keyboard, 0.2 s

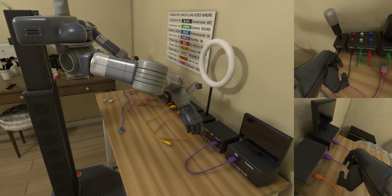R 227 479 660, 26 96 8, 30 0 -95, 11, tips 17 29 106, 18 66 108, 7 43 74, -10 40 66, -21 39 59. L -61 466 1281, 19 95 -25, -54 -11 -83, 9, tips 17 -29 107, 18 -64 108, 6 -44 74, -10 -40 66, -21 -39 59. Base. Camera 567, 0 43 91, 100 0 0

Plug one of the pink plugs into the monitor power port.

R> a5 f1 w6 e2 L> x1
